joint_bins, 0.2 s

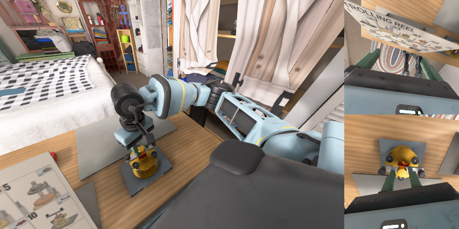R joints 110 37 -76 116 -91 101 -114, 436 -136 145, 0 0 -100, -21 98 0, 34. L joints 3 137 40 105 133 -85 40, 436 283 338, 0 0 -100, 0 -100 0, 110. Torso joints 408. Base. Head -42 39. Camera 177 -57 505, 58 -52 -63, -66 -75 0

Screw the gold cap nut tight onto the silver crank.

127 128 129 128 128 128 87 79 128 128 128 128 128 128 128 255 128 128 128 128 128 128
